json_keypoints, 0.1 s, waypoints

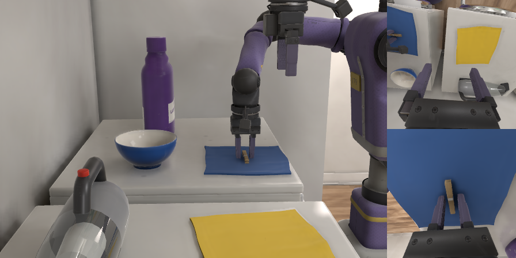R 369 13 21, 0 0 -100, 100 1 0, 21. L 328 277 271, 0 0 -100, 0 100 0, 68. Camera 488 1072 381, 1 -96 -27, -100 0 -2
{"right": {"points": [369.2, 13.3, 140.7, 348.3, 12.9, 20.7, 389.7, 13.4, 20.7]}, "left": {"points": [327.8, 277.0, 390.7, 327.7, 320.9, 270.7, 327.8, 232.9, 270.8]}}

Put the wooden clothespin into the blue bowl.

{"right": {"points": [368.4, 12.4, 140.4, 358.2, 12.2, 20.4, 378.7, 12.4, 20.4]}, "left": {"points": [327.8, 277.0, 390.5, 327.9, 320.9, 270.5, 327.9, 232.9, 270.5]}}
